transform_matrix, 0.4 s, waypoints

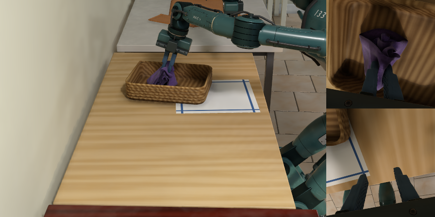R 382 -176 161, 0 0 -100, 0 -100 0, 46. L 603 -18 87, 28 -4 -96, -95 15 -28, 11. Base. Camera 507 1676 758, 6 -90 -44, -100 -6 -2
right matrix: 1.000 -0.001 -0.003 0.382 -0.001 -1.000 0.001 -0.176 -0.003 -0.001 -1.000 0.161; gripper: 0.046
left matrix: -0.157 -0.947 0.281 0.603 -0.988 0.152 -0.042 -0.018 -0.003 -0.284 -0.959 0.087; gripper: 0.011
base: 0.000 0.000 0.000

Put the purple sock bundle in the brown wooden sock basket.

right matrix: 1.000 -0.001 -0.003 0.382 -0.001 -1.000 0.000 -0.175 -0.003 0.000 -1.000 0.161
left matrix: -0.157 -0.960 0.232 0.593 -0.988 0.153 -0.036 -0.015 -0.001 -0.235 -0.972 0.071; gripper: 0.009
